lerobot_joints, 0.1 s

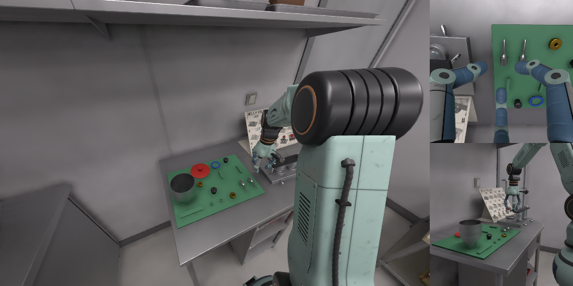R joints 36 14 106 5 54 -92, 364 -262 160, 0 0 -100, 59 80 0, 45, tips 0 -31 147, 26 15 147, -26 15 146. Torso joints 280. Base. Camera 48 167 665, 70 -39 -60, -49 -87 0
{"j1.pos": 35.7, "j2.pos": 14.1, "j3.pos": 105.6, "j4.pos": 5.3, "j5.pos": 54.0, "j6.pos": -92.1, "grip.pos": 32, "thumb_x.pos": 0.0, "thumb_y.pos": -30.8, "thumb_z.pos": 146.8, "index_x.pos": 26.4, "index_y.pos": 15.1, "index_z.pos": 146.6, "middle_x.pos": -26.3, "middle_y.pos": 15.3, "middle_z.pos": 146.4, "t1.pos": 280.0, "forward.pos": 0.0, "left.pos": 0.0, "turn_left.pos": 0.0}

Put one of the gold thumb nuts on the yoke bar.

{"j1.pos": 33.1, "j2.pos": 13.1, "j3.pos": 108.3, "j4.pos": 5.1, "j5.pos": 52.0, "j6.pos": -98.5, "grip.pos": 32, "thumb_x.pos": 0.0, "thumb_y.pos": -30.8, "thumb_z.pos": 146.9, "index_x.pos": 26.7, "index_y.pos": 15.2, "index_z.pos": 146.7, "middle_x.pos": -26.6, "middle_y.pos": 15.5, "middle_z.pos": 146.5, "t1.pos": 280.0, "forward.pos": -0.1, "left.pos": -0.2, "turn_left.pos": 0.0}
